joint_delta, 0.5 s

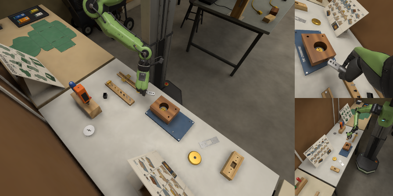R joints -48 52 119 -62 95, 223 -416 118, -7 5 -100, 60 -80 -8, 10, tips 16 29 124, 16 63 125, 7 45 63, -10 43 56. Torso joints 941. Base. Camera 594 -730 806, -40 37 -84, 67 75 1

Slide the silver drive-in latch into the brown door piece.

R508496538368627490t501518494i503483494m500500500r500500500
